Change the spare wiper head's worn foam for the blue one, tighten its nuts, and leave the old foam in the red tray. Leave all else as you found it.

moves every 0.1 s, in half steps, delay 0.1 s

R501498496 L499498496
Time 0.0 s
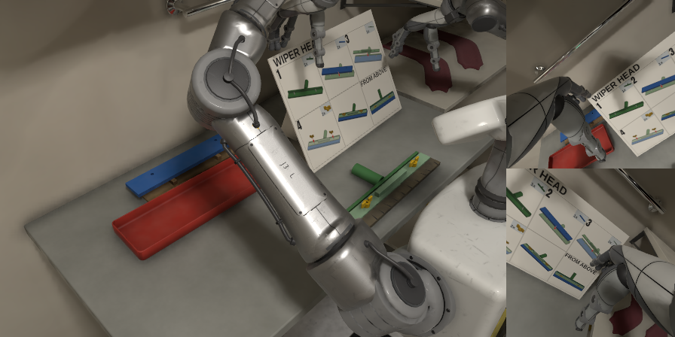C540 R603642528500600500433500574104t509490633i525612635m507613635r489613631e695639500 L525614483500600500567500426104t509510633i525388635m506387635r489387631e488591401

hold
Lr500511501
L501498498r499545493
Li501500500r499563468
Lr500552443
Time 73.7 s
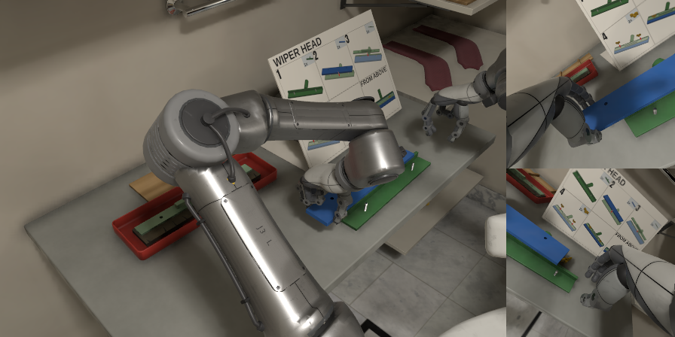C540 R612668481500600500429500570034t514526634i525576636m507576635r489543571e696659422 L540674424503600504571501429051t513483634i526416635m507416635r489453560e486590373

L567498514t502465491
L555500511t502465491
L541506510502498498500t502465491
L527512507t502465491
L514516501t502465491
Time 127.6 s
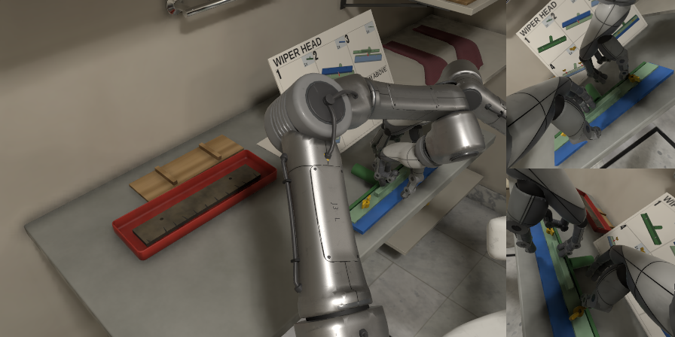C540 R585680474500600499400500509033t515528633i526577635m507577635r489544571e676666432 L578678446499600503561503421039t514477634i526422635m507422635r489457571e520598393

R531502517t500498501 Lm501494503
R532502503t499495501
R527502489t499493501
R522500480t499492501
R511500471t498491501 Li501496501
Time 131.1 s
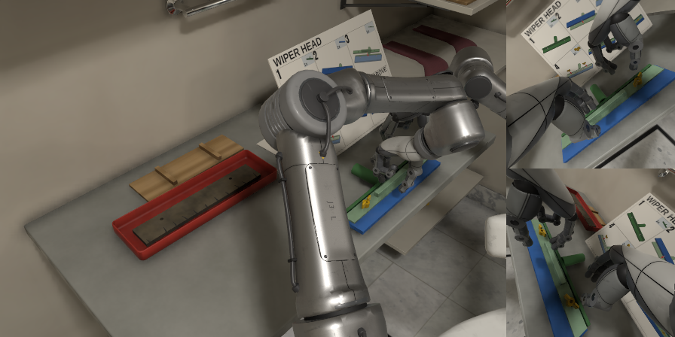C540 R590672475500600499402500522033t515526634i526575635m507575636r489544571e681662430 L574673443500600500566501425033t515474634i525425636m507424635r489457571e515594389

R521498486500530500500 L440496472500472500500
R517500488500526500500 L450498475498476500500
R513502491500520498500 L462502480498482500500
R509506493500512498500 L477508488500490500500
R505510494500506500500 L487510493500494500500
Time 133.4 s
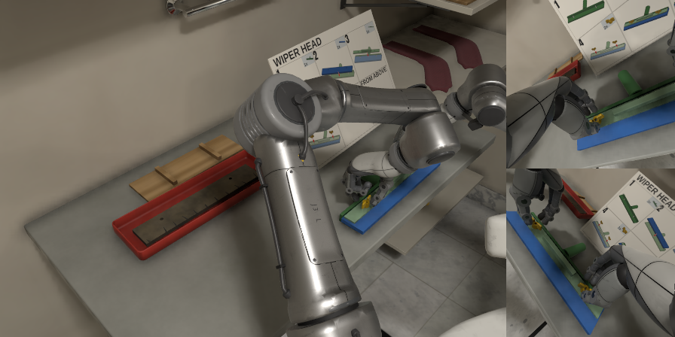C540 R595679472500600499408500539019t516533634i526568636m507568636r489544571e688666426 L560679437500600500582500443018t516467634i525434635m507431635r489457571e508596389

Rt501504500i500494500m500494500 Lt501496500i500505500m500505500
Rt501505500i500494500m500494500 Lt501495500i500505500m500505500
Rt500499500i500494500m500494500 Lt500501500i500505500m500505500
Rt500499500i500494500m500495500 L498500498i500501500m500505500
Rt501509497i499496498m499496497 Lm500505500
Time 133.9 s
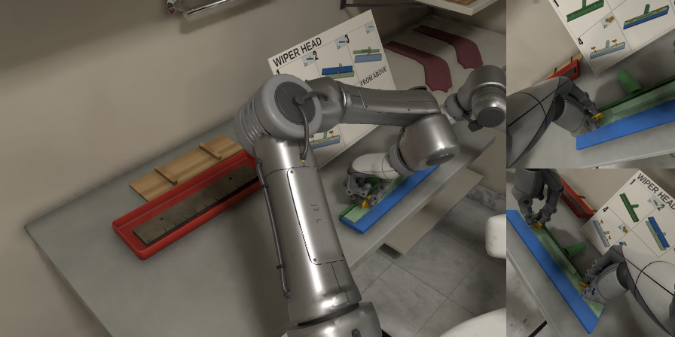C540 R596679472500600499408500539006t516537635i526559636m507559636r489544571e688666426 L560679437500600500582500443007t516463635i526441636m507439635r489457571e508596389

Rt501511497i499498498m499497497r500500498 Lt500497499i500502499m500500499
Rt501511498i499498499m500496498 Lt501490497i499505498m500502498r500500499
Rt501508498i499497499m500495498r500500497 L500500498500502500500r500499498
R498500498500508500500t500508498i499495498m500494497 L498500498500512500500t501493499i499505499m500503499
R498500498500520500500t500509498i499494498m499493497r500500498 L498500498500522500500t500494499r500500498e487496493
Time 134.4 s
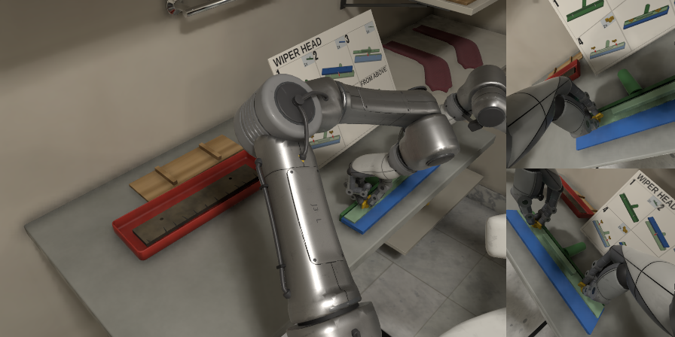C540 R596679472500600499408500539000t517541634i526557635m507558636r489544569e688666426 L560679437500600500582500442003t517460633i526442635m507441635r489457570e508596389

R498500498500534500500t501510497m499492496r500500498 L500500498500536500500t500494499r500500498
R498500498500546500500t501512496 L500500498500548500500t500493498i498507498m499504499
R498500498500550498500t501513495i498494497m499490495 L500502498500554500500t500492497i498508497m499505498
R498500498500550498500t501514495i498493497 L500502498500554500500t501491497i498509497r500500499
R500500498502550500500t501515494m499490495r500501499 L500502498500554500500t501489496i498510496m500505497
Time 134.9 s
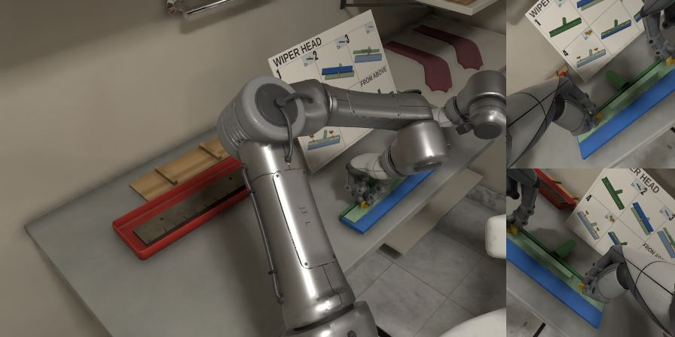C540 R596679473500600499427501569000t517542634i525556635m507557635r489544567e688666426 L560679437499600500554500416000t517458633i526443636m506443635r489456567e499596385

R500500498502552500500t501516494m499490495 L500500498500556498500t501488496r500500499
R500500498500552500500t501517494i498492497m499489495 L500500498500556498500t501487496i497510496m500505497
R498500498500552498500t501518493m499489494r500500499 L500502496500554498500t501486495i497510496m500506497r500499499e447518483
R498500498500552498500t501519493i498491497m500488494 L500502496502554500500t501485495i497511496
R498500498500550498500t501520492i498491496m500488493r500500499e468492515 L500502498500554500500t501485494i497512495m499507496r500500499
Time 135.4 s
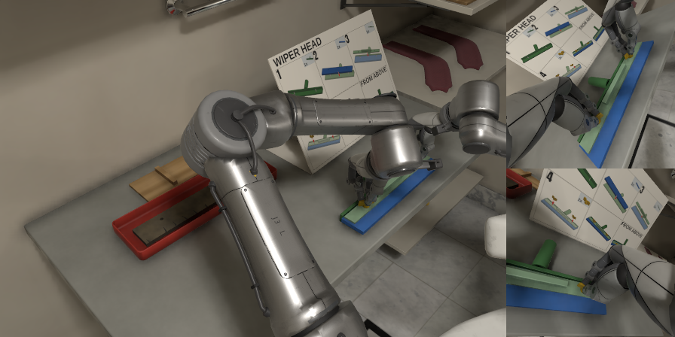C540 R596679473500600499465501594000t517542634i525555635m506556636r489545565e683665429 L561679437499600500509500400000t517457633i526443636m507443634r489455566e485599381

R498500498500540500500t501522491m499487493e479476512 L500502498500544498500t501484494i497513495m499508496r500500499
R498500498500530500500t502523491m498486492r500500499e485472509 L500502498500532498500t501483493i496514494
R498500498500518498500t502524490i497491496m498486492 L500500496500518498500t501481492r500500499
R498500498t502524490m498485492 Lt501480492i496515494m500508496
Rt502525489m498484491r500501499 Lt501479492
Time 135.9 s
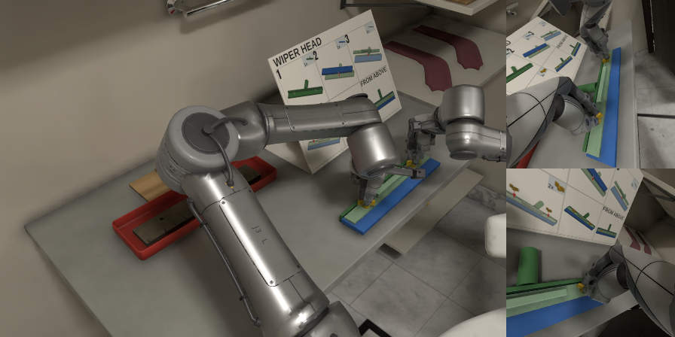C540 R596679473500600499491501600000t517542634i526554634m508557636r489545564e680661430 L561679437499600500481500402000t517457633i526443636m506445634r489455565e479603379

Rt502526488i497490495 L502502498500502500500t501478491i496516493m500509496r500499499
Rt502527487i497489495m500484490 Lt502477490m499509495
Rt502528487m502483490r500500499 Lt502475489i494516493m499510495
Rt501522491i497491497m501487493e502494500 Lt501481492i495512495m499507496
Rt500507498i499497499m498495498 Lt500493498i498504499m500502499
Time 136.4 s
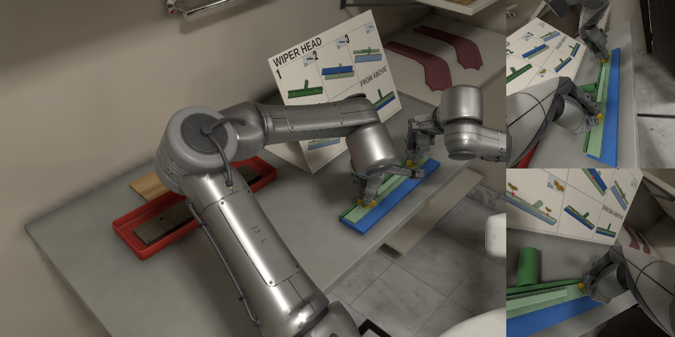C540 R596679473500600499491501600000t517543634i526555634m507556635r489546563e680661431 L561679438499600500480500402000t517458633i529445636m506445634r489454564e479603379

R498500498500502500500t500499500i500500499m497500500r500500501e502486500 L500502496500498498500t500501500i499499500m501499500
R498500498500504500500i500501499m496501500e502482500
Rt500499500e502482500 L500502498500498500500t500501500i500499500m500499500
R498500498500502500500t500499500i500501500m499501499 L502500498500498500500t500501500m500499500
R498498498500504502500t499497500i500503500m499502499 L502498498500496500500t499504500i500497499m500497500
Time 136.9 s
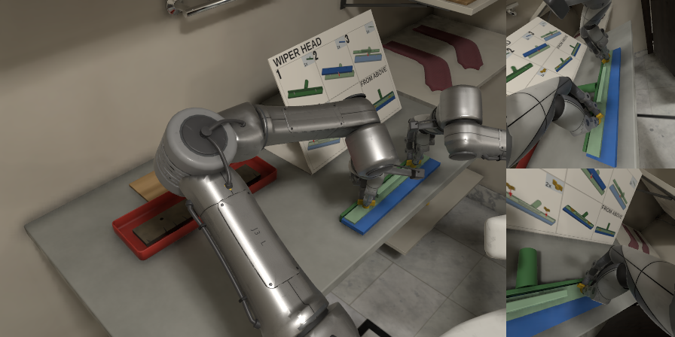C540 R596679473501600499493501600000t517541634i526556634m504558636r489546563e681656430 L561679437500600500482500402000t517459633i528442636m507443635r489454564e479604379

R498490498502502502500t499492500i500509500m500508499r500499502 L500492498500498500500t499508500i501489500m500491500r500501502
R500478498502498500500t498487500i500512501m501512500r500498505 L500480498t498514501i499486500m500488501r500502505
R502462500500494500500t498485500i500513501m502513500r500499505 L498462496t498515501i499488500m500487501r500501505
R502452500500490500500t498488500i500512501m502511500r500499505 L497452494500496500500t498512500i498490499m500489500r500501505
R504452502500482500500t498491500i500512500m502510500 L493452491500486500500t498509500i498491500m500489500
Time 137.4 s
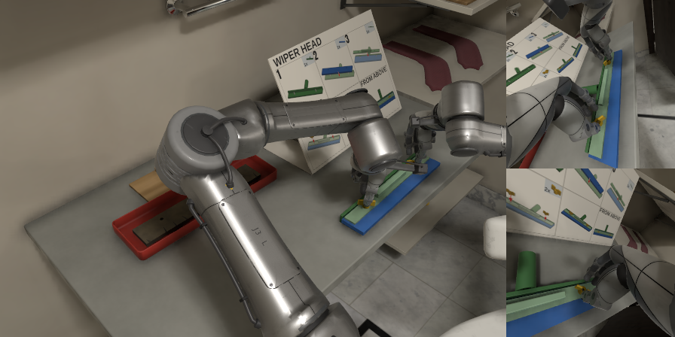C540 R596675473500600499493501600025t515529634i526569635m504570635r490544568e681654430 L561675437500600500483500402026t515472634i528429636m507431635r489456568e479602378

R508456505500476500500t499492500i500511500m502510500 L491456489500476500500t499509500i499490500m500489500
R511462509500468500500t499495500r500500501 L489462487500468500500t499505500i499493500r500500501e517464488
R513464511502464500500t500498500 L489466485502466500500e523462488
R515468511502464500500 L489468485502464500500t500499500
R515470509500464502500 L487472485500462500500
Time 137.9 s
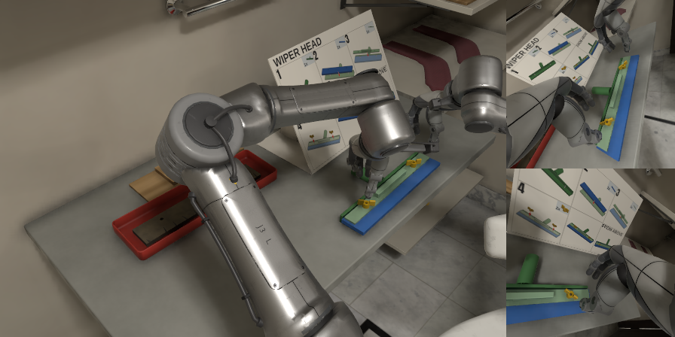C540 R598665475500600499469501595049t513518634i526583635m507583635r490544571e685649428 L559665435500600500504500400050t513483634i526417635m507417635r489457571e482594373

R513472511500464502500 L487474485498462502500
R513474511500464500500e511506495 L487474485500464502500
R511476509500468500500 L489476485500468502500
R509480507500472500500 L491480487500472500500
R508482505500478500500 L493482491500476500500
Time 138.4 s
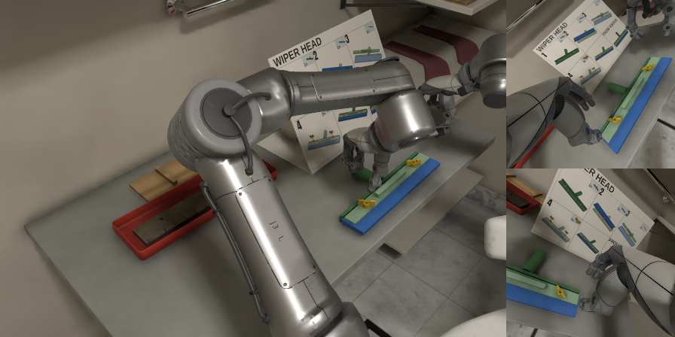C540 R602658478500600499441501581049t513518634i526583635m507584635r490544571e689648426 L556658431500600501536500407050t513482634i526416635m507416635r489457571e488587371

R506484503500482502500 L493486491500482502500
R504488502500488500500 L495490493500488502500
R502492500500492500500 L497494494500492500500
hold
R498498498 L498498498500498500500
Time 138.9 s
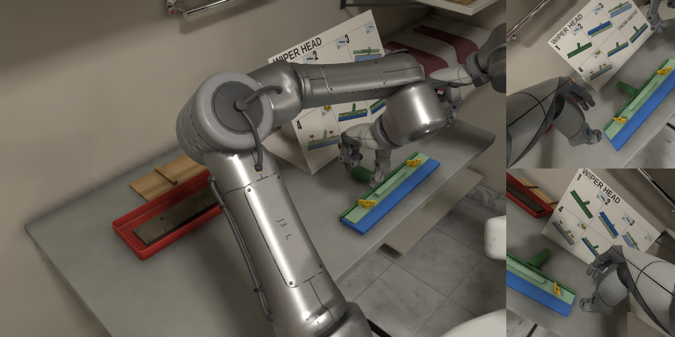C540 R604655480500600499430501571049t513518634i526583635m507584635r490544571e690648426 L554655430500600501549501413050t513482634i526416635m507416635r489457571e490585370

L498498498
hold
hold
hold
hold
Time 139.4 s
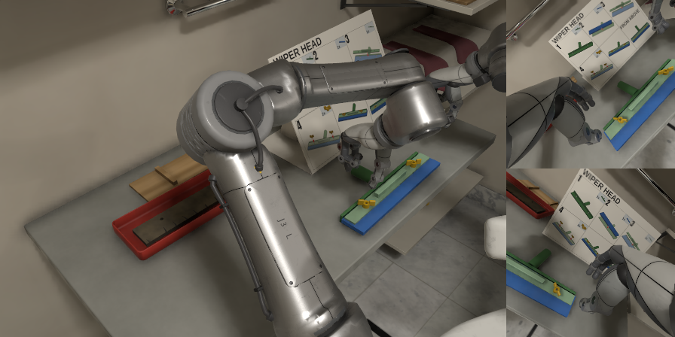C540 R603655480500600499429500571049t513518634i526583635m507584635r490544571e690648426 L554655430500600500550501414050t513482634i526416635m507416635r489457571e491585370

hold
hold
hold
hold
hold
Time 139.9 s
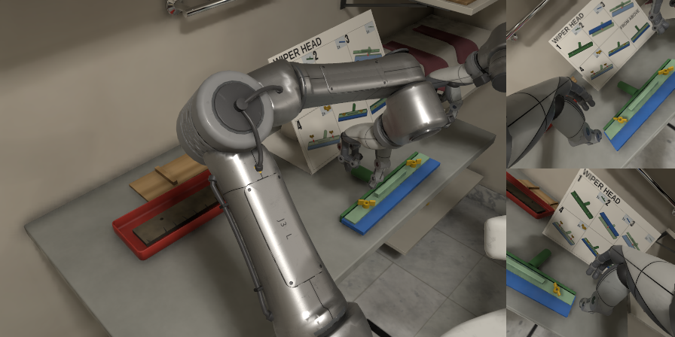C540 R603655480500600499429500571049t513518634i526583635m507584635r490544571e690648426 L554655430500600500550501414050t513482634i526416635m507416635r489457571e491585370

done
